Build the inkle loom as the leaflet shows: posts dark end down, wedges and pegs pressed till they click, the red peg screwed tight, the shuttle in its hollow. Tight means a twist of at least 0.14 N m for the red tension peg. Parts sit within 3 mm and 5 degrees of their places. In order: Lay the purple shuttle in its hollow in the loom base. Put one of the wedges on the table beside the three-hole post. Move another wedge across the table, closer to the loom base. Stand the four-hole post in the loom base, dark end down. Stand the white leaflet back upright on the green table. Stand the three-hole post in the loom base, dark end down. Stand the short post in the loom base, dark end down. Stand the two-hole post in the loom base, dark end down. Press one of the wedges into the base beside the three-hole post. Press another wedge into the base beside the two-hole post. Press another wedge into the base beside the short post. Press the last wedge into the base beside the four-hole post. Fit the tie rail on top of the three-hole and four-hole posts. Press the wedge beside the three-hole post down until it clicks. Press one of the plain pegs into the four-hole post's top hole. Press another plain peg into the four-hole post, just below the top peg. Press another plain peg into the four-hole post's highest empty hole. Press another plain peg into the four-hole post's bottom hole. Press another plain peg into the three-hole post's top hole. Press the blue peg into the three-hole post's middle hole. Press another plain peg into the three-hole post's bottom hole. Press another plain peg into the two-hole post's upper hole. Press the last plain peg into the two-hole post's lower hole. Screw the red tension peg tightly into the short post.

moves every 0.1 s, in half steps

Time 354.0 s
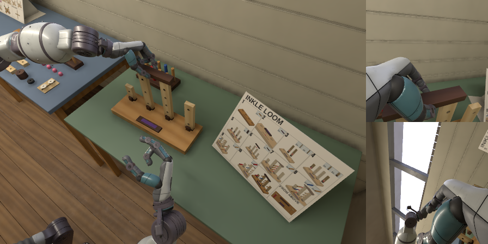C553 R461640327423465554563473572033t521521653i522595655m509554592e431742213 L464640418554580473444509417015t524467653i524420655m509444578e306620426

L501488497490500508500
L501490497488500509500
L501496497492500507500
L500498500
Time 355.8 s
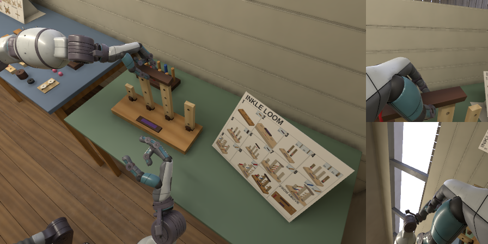C553 R461640327423465554563473572033t521521653i522595655m509554592e431742213 L463639416560578483445525420015t523467653i524420655m509444578e303621426

L502504499
hold
L501502502
L502502506
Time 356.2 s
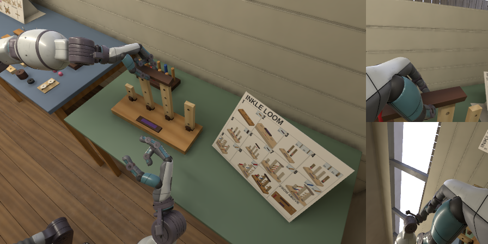C553 R462640327423465554563473572033t521521653i522595655m509554592e431742213 L463639416560578483445525420015t523467653i524420655m509444578e303622426

L505502507
L504500505
L504502505493500505500
Re500502500 L502504506488500509500e508486499
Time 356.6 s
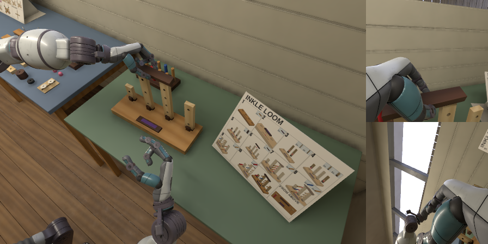C553 R462640327423465554563473572033t521521653i522595655m509554592e431742213 L464640417560578483445525420015t523467653i524420655m509444578e304622426

L502504506483500513500
L504506505480500514500
L504510505480500514500
L503512503483500513500
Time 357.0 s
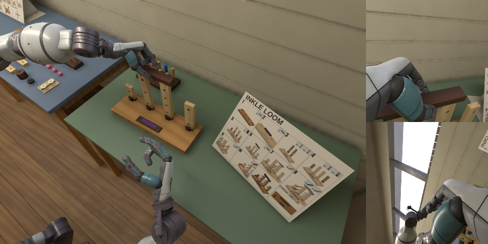C553 R461640327423465554563473572033t521521653i522595655m509554592e431742213 L464640417553580472444508418015t524467653i524419655m509444578e307619426

L500500500504500499500
hold
hold
hold
